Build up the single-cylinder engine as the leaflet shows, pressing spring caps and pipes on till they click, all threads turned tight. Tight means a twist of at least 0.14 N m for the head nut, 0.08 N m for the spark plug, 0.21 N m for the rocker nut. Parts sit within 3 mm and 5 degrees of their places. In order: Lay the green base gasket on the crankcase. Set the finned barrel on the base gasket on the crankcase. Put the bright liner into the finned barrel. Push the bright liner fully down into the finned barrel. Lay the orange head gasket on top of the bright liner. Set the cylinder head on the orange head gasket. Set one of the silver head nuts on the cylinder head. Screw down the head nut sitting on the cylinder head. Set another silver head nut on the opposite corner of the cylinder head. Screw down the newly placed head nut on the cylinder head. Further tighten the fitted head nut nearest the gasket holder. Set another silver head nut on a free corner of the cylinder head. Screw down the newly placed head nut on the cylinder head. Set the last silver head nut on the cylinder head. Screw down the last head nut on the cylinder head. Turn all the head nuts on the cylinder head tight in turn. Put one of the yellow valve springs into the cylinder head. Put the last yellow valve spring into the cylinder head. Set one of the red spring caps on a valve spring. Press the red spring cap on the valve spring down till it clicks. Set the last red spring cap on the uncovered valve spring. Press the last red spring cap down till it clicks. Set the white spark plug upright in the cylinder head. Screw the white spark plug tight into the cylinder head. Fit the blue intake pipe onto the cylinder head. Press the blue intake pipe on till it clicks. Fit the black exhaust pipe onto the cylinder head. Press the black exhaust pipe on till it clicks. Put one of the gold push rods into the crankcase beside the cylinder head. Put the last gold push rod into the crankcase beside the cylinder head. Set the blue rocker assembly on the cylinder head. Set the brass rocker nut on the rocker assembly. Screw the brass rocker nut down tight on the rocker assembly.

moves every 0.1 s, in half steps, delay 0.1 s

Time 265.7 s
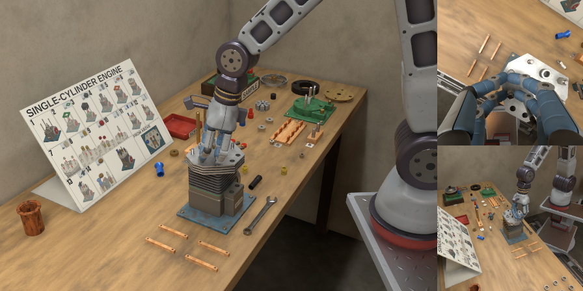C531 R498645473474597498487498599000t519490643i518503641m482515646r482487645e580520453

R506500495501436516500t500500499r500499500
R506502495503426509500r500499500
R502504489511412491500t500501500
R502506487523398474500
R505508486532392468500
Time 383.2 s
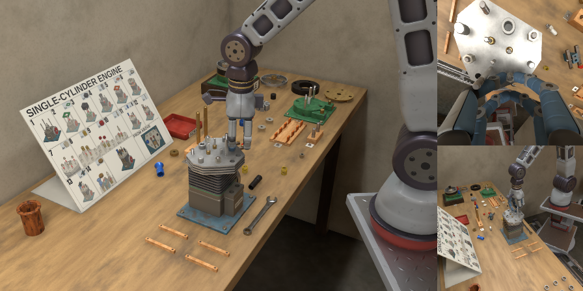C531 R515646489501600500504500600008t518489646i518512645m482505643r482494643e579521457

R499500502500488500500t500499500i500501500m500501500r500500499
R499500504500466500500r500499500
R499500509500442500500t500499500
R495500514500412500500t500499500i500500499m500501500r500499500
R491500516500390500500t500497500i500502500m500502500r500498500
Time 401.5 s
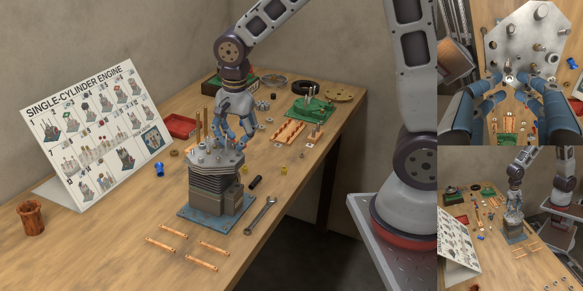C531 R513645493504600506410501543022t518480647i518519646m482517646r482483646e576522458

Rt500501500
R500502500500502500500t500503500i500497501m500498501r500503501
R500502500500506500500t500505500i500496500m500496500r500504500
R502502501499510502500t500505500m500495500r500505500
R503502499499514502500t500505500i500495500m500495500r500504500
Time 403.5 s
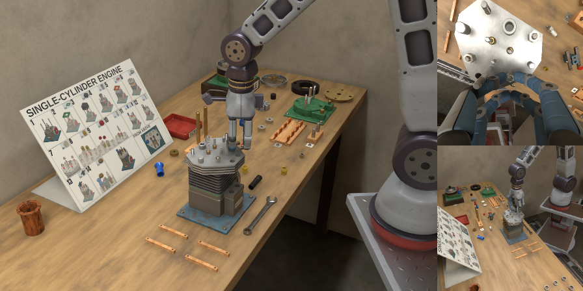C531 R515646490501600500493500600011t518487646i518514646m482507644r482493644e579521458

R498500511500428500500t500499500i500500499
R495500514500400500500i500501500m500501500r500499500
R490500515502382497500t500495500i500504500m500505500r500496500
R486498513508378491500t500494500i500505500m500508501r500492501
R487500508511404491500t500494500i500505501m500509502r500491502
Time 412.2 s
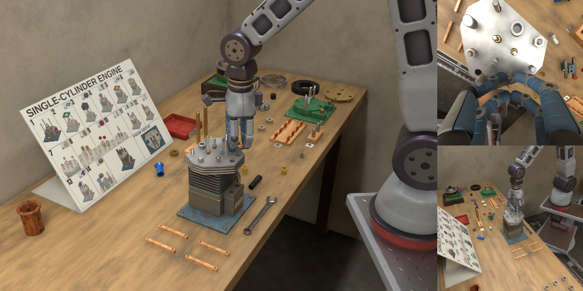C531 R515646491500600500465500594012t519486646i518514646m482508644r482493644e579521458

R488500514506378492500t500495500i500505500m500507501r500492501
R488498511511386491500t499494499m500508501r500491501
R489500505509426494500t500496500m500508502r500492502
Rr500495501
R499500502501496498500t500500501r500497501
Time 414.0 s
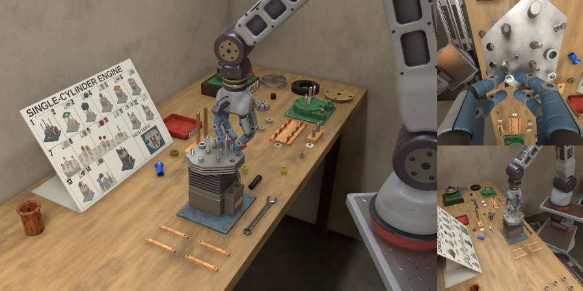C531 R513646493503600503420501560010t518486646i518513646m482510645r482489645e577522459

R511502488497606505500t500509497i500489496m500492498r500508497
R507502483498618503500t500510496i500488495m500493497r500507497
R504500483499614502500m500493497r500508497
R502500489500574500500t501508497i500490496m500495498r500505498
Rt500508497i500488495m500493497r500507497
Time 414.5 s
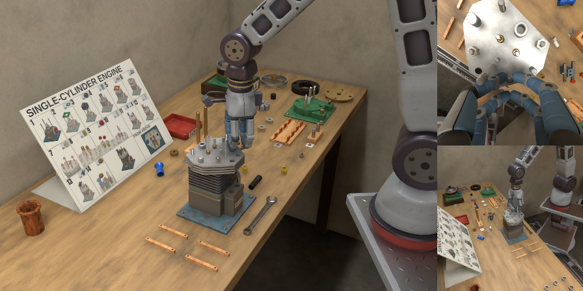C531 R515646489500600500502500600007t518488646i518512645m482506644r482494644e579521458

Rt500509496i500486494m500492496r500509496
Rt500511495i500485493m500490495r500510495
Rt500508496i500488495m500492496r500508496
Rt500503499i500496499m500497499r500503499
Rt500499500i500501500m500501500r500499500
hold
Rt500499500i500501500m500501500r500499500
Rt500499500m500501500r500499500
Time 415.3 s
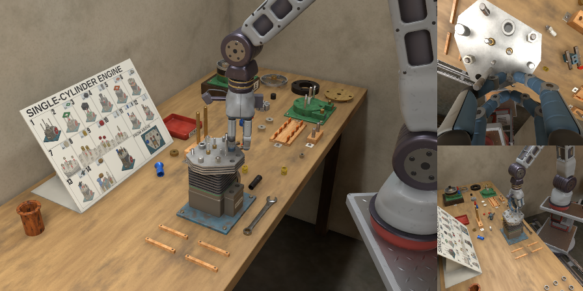C531 R515646489500600500504500600012t518486646i518514646m482507644r482492644e579521458

R501500498500502500500t500497500i500502500m500503500r500497500
Rt500494500i500505500m500508501r500493501
R500500500500500500500i500506500m500509502r500492502
Rt500497500m500508502r500492502
Ri500501500m500506501
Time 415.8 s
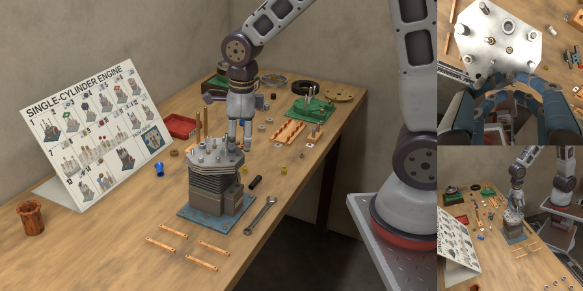C531 R515646489500600500505500600023t518480646i518520646m482516646r482484646e579521458

Rm500503501
Rr500498500
hold
Rm500501500
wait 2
R500482500t500499500i500502500m500502500r500498500
R502466501
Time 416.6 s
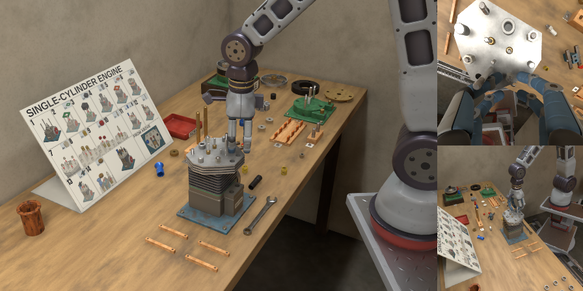C531 R515645489500600500505500600023t518480646i518519646m482519646r482481646e580521457

R507462507500494500500
R515474517500484500500
R532498539500466500500
R548526560500448500500
R561546576501434498500
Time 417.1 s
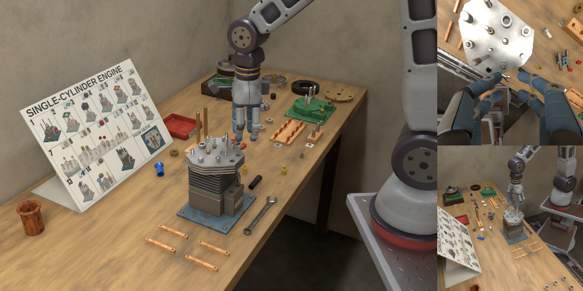C531 R522642497500600500482500598025t518480646i518521646m482521646r482479646e584520458

R570552582501426498500
R572552586501422498500
R573550587500422500500
R572552589500422500500
R573552587503422499500
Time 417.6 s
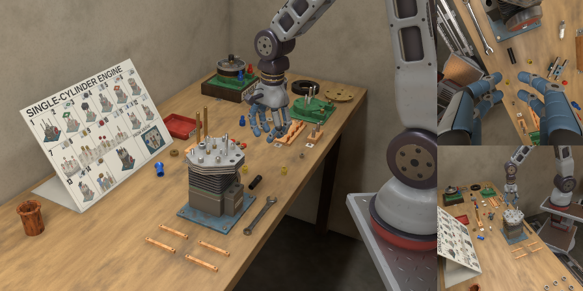C531 R542656521500600499420501560025t518480646i518521646m482521646r482479646e583523471

R572552586503422499500
R572550586503422499500
R571552588501422498500
R570552585501424498500
R564554576501430498500
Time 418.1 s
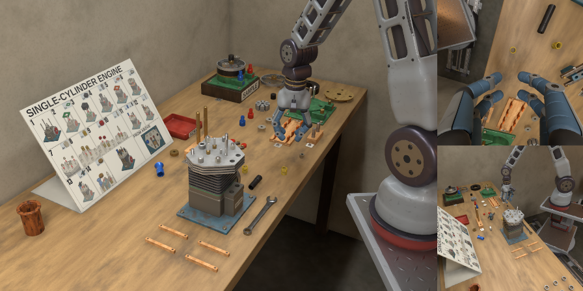C531 R559669541500600499400500502025t518480646i518521646m482521646r482479646e584530491

R553552564503442499500
R530550540503464499500
R514544519501484498500
R502526504
hold
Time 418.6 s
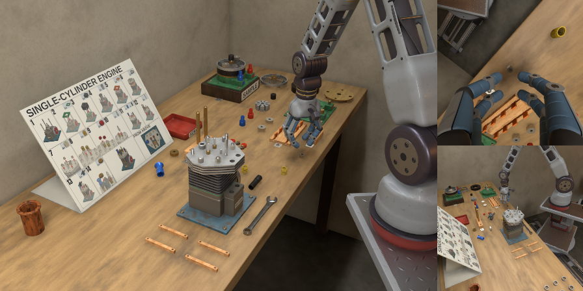C531 R567680550501600499404500473025t518480646i518521646m482521646r482479646e584537503

hold
R500500500
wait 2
R499518497502496501500
R498534496501494503500
R498542496499494502500
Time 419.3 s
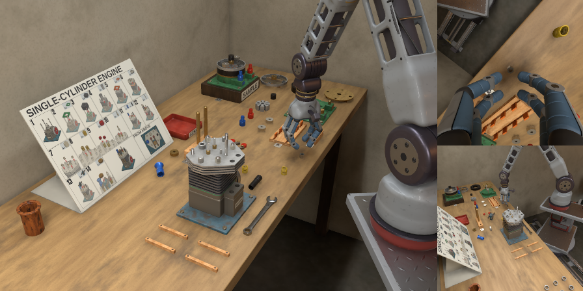C531 R566682550500600500404500472025t518480646i518521646m482521646r482479646e583539505

R499538497500498500500
R500524500
R500508500
hold
hold
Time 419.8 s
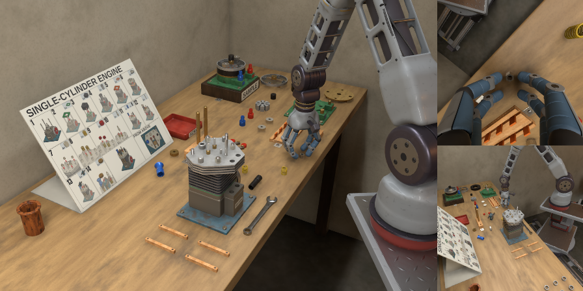C531 R566689549500600500405500470024t518481646i518520646m482520646r482480646e582542508

Rt500503500i500498500m500497500r500502500
Rt500504500i500496500m500496500r500504500
hold
Rt500504500i500496500m500496500r500504500
Rt500504500i500496500m500496500r500504500
Rt500504500m500496500
Ri500496500m500496500r500504500
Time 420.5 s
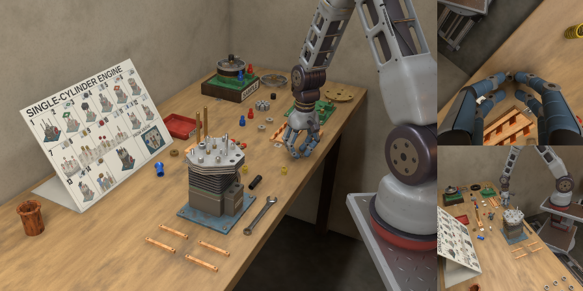C531 R566689549500600500405500470013t518486646i518515646m482514646r482485646e582542508

Rt500503499i500496499m500496499r500504499
R500502500t500508497i500488496m500489496r500511496
Rt500513494i500482492m500483492r500517492
Ri500482492m500484493
Rt500513495i500482492m500488494r500512495
R500500500
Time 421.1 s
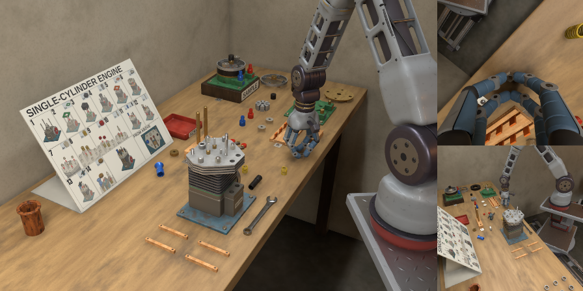C531 R566689549500600500405500470008t518489645i518512646m482505643r482494643e582542509

hold
hold
Rt500511495i500483493m500490495r500510495
Rt500510496i500485494m500491496r500508496
R500502500t500509496i500486494m500493497r500507497
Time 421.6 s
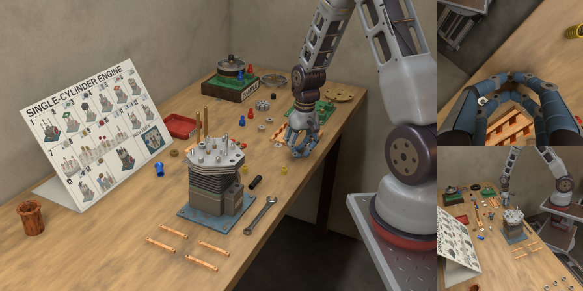C531 R566689549500600500405500470008t518489646i518513646m482505643r482494644e582542508

Ri500487494r500506497
Rt500508497i500488496m500494498r500505498
hold
Rt500507497m500495498
R500500500i500490496m500496498r500504498
R500482500t500506498i500491497m500497499r500503499
R500456500t500505498i500492497m500498499r500502499
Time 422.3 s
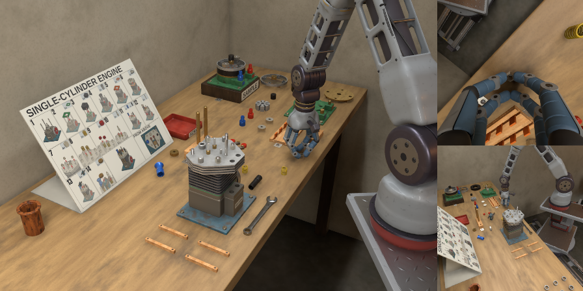C531 R566686549500600500405500470008t518488646i518513646m482506644r482493644e582541508

R498416499r500501499
R493388495500494500500t500504498i500494497m500499499r500500499
R474382477500478500500i500494498m500500499r500499500
R450396456500462500500t500505498m500499500r500501500
R427418437500446500500t500508497i500489496m500494498r500506498
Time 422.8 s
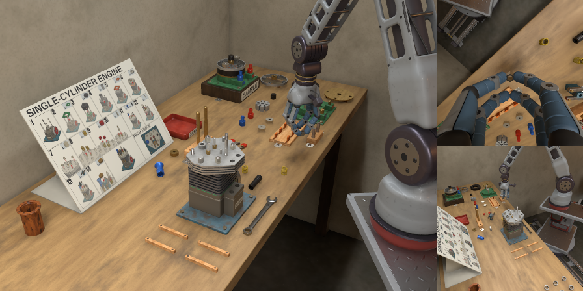C531 R561662545500600500410500457009t518488646i518513646m482507644r482492644e587528488

R415438426498434499500t500513495i500482492m500488495r500513495
R405452420498428499500m500488494r500512494
R404456417500426500500t500511496i500483493m500490496r500510496
R404458417499426502500t500508497i500487495m500494498r500506498
R403458418499426502500t500506498i500490497m500497499r500503499
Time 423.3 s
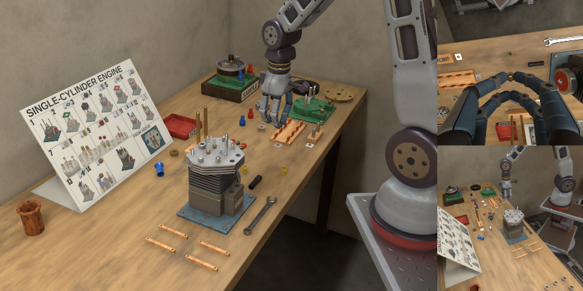C531 R537648524500600500453501412008t518489646i518513646m482505644r482494644e584522471

R402460417499426502500t500505498i500493498m500499500r500501500
R403458416499424502500t500504498i500494498m500501500r500499500
R404458417498424499500t500503498i500495498m500502500
R403458418500426500500t500502499i500496499r500498501
R403460418499426502500i500497499m500502501r500498501
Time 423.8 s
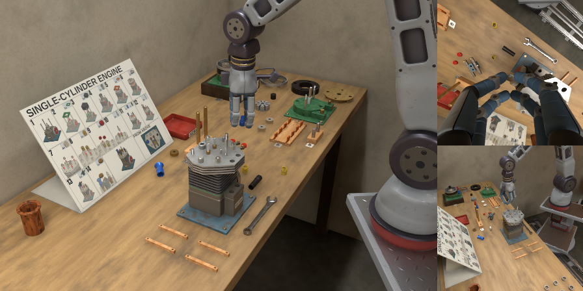C531 R512637503501600501519500402009t518488646i518513647m482508645r482492645e578522461

R404460417499426502500t500504499i500495498m500500501r500500501
R403460418497426501500i500493497m500498499r500502499
R408464422499430502500i500494498m500499500r500501500
R423494435499442502500t500503499i500496499
R444526451499456502500i500497499m500502501r500498501
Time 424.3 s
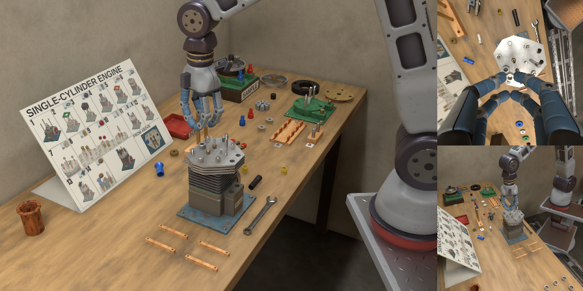C531 R488629483500600500573500432009t518488647i518513647m482508645r482492645e569524456

R468546473498474499500t500502499
R486546488i500497499m500502500r500498500
R497530498
R502512501i500498499
Rr500499500
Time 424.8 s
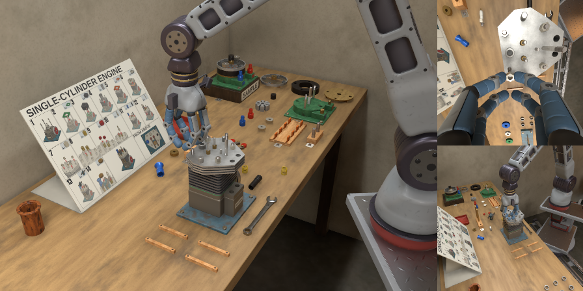C531 R484638479501600499581499441010t518488647i518514647m482509645r482490646e562527457

Rt500504499i500495498m500498500r500502500
R500500500t500505498i500492497m500495498r500505498
Rt500507497i500490496m500494497r500507497
Rt500505498i500492497m500496498r500504498
Rt500504499i500494498m500499500r500501500
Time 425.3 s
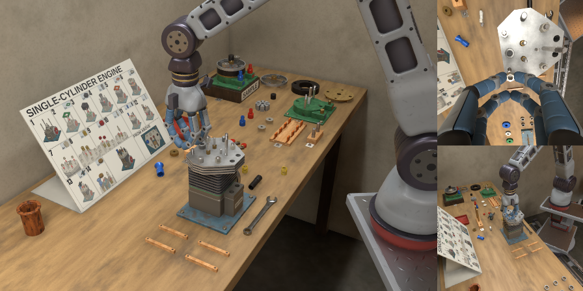C531 R484638479500600499581499441009t518489646i518513646m482506644r482493644e562527457

R500502500t500503499m500501501r500499501
R499514502i500495499
R496524502t500503499i500496499m500501501r500498501
R496526502t500502499m500502501
R499520502502500501500i500497498r500498500
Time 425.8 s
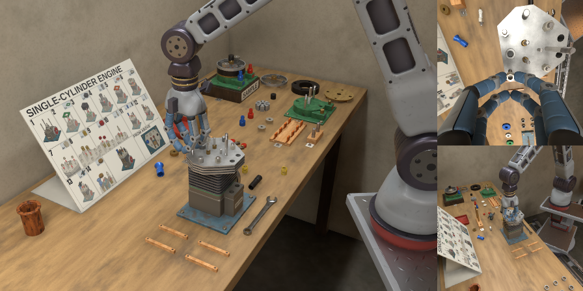C531 R484641480500600499581499441010t518488647i518514647m482508645r482491645e560528457

R500520500m500502500r500498500
R500520500i500497499
R500514500t500501499
Rt500504499i500492498m500497499r500504499
Rt500507497i500487495m500491496r500509496
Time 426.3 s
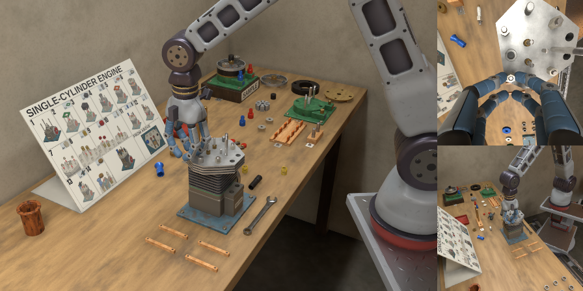C531 R484645480500600500581500441010t518488646i518514647m482509645r482490645e559529458

Rt500511496i500482493m500487494r500513494
R499500502500506500500t500508497i500487495m500493497r500507497
R497500505500540500500t500505498i500490496m500497499r500503499
R493500510500580500500t500504498i500492497m500499500r500501500
R493500514500606500500t500503499i500494498m500501501r500499501
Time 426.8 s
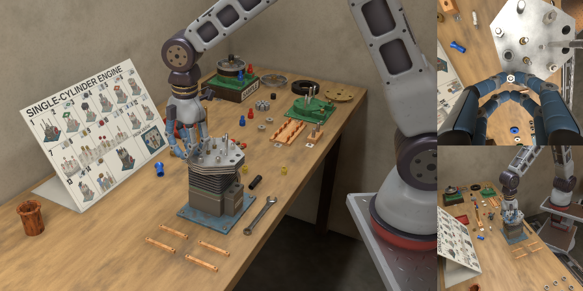C531 R483645481500600500553500415009t518489646i518514646m482506644r482493644e558529458

R493500517500618500500t500502499i500495498m500502501r500498501
R496500519499622502500i500496499
R499502519499624502500t500501500m500502501r500498501
R505500518500624500500i500496499
R509500516500624500500m500502501r500498501
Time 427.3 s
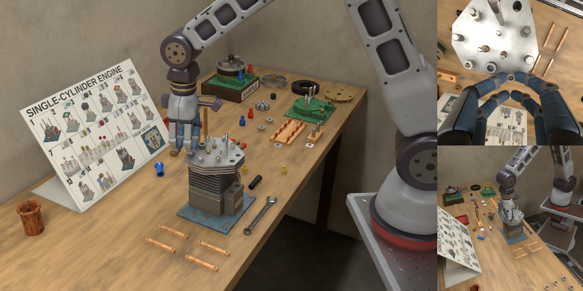C531 R483645486500600500448501414010t518488647i518514647m482509646r482491646e557530460

R513500514500624500500
R514500512499616502500i500497499
R508500506499574502500m500501500r500499500
R503500502500530500500
hold
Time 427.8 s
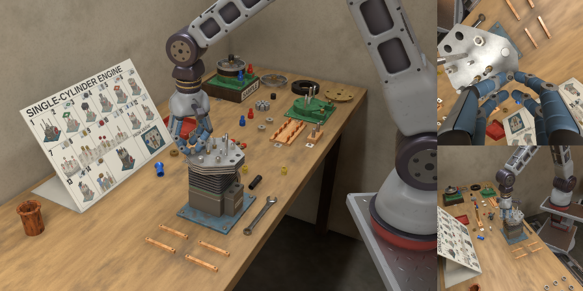C531 R485645487500600500406500465011t518487647i518514647m482510646r482489646e559530461

Rt500502499
R500500500500498500500t500501499i500498499
R498500499500492500500t500501500i500499500
R497500498501480498500t500499500i500501500
R492502494501450498500m500501500r500499500
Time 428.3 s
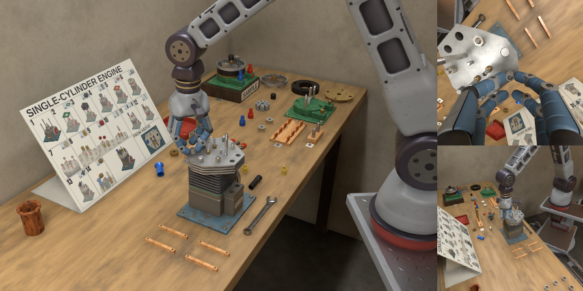C531 R485645487501600501411501455012t518487647i518515647m482510646r482489646e558530461

R488502492501420498500t500499500i500501500m500502500r500498500
R488500489500396500500t500499500i500502500
R490500486500382500500t500497500i500504500m500504500r500496500
R494500484500376500500t500494499i500505499m500506500r500494500
R498500482498376499500t500496500i500503500
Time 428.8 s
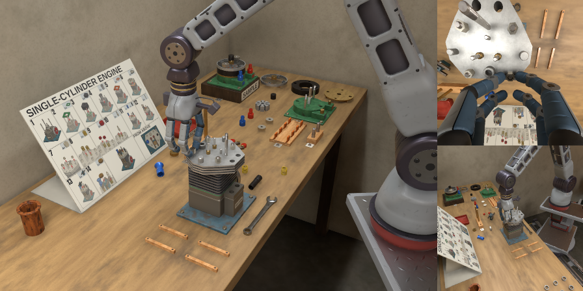C531 R482645484500600501488501401021t518482647i518519646m482515646r482484646e557530459

R501500481498376499500t500498500i500501500m500505501
R504500481500376500500
R510500482500376500500
R512500486500384500500
R507500493500426500500
